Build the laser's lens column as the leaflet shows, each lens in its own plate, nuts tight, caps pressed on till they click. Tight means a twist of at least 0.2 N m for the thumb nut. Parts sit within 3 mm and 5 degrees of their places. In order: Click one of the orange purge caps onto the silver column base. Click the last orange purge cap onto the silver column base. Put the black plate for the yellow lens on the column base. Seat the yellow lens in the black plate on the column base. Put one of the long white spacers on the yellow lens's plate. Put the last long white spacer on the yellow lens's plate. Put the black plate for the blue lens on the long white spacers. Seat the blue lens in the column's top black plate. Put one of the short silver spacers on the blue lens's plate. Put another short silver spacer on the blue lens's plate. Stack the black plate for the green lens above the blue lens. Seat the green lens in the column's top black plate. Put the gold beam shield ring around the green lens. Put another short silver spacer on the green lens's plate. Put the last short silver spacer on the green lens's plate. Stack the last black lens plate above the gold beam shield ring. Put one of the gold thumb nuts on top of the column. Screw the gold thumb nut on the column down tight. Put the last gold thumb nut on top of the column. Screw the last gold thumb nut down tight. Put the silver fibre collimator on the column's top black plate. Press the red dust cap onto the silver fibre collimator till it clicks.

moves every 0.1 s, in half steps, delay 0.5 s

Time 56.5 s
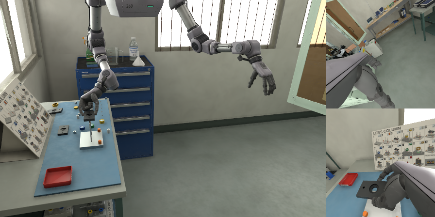C524 R413636535516572432401508486029t515516624i523573626m505545563r488543556l472540551e402570639 L626608563500600500450500587096t515512623i526395624m505394625r484394622l460398603e558565642

R500510500
R502510499
R500510500
R498510501
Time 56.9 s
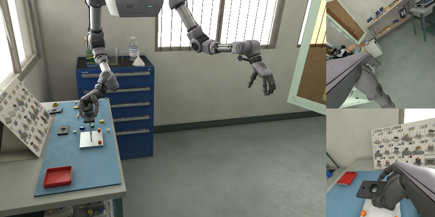C524 R413638535516572432401508486029t515516624i523573626m505545563r488543556l472540551e402570638 L626608563500600500450500587096t515512623i526395624m505394625r484394622l460398603e558565642

R500508500
R500508500
R500510500
R500508500
